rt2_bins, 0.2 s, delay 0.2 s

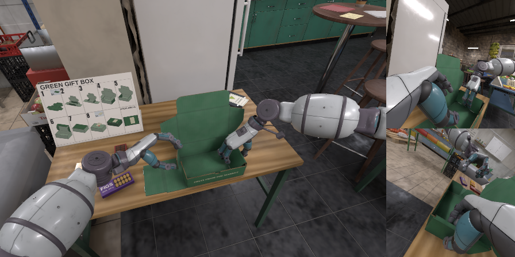R 720 -109 824, 0 0 -100, 6 100 0, 41, tips 21 29 153, 29 90 155, 6 91 155. L 710 149 942, -16 -79 -60, -80 46 -39, 55, tips 21 -21 153, 30 -96 155, 6 -96 154. Base. Camera 243 205 1505, 71 -20 -68, -28 -96 -1

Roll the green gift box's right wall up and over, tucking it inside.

0 128 128 128 128 128 128 210 129 130 128 128 127 128 128 127 128 128 122 122 106 141 143 137 128 128 128 128 128 128 128 128 128 128 128 128
